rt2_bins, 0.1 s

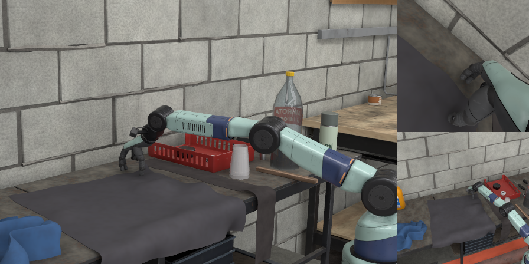R 764 -431 918, 3 -3 -100, 73 -68 5, 71, tips 15 3 125, 24 89 126, 6 89 125, -10 40 66, -21 39 60. Camera 687 1647 1524, -7 -97 -22, -100 7 2

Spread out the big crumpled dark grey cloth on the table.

0 128 128 128 128 128 128 73 128 128 128 128 128 128 128 128 128 128 128 128 128 128 128
